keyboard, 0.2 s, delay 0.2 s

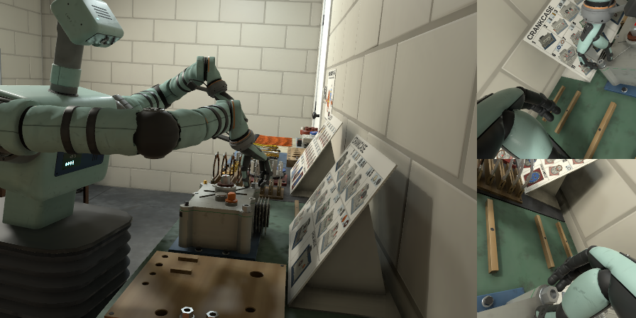R 57 264 1091, 0 100 -2, 85 1 52, 28, tips 12 19 105, 17 59 105, 3 60 105. L -22 148 1288, 0 100 0, -89 1 46, 66, tips 13 0 105, 20 -79 106, 5 -78 105. Camera 1241, 1 18 98, 100 -6 0

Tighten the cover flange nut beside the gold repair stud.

R> d1 s1 q24
